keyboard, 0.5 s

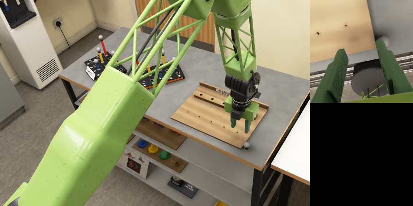R 185 961 834, 0 100 0, 79 0 -61, 44. Base. Camera 1034, -10 68 73, 99 15 0

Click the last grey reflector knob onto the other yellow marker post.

> d16 f20 s29
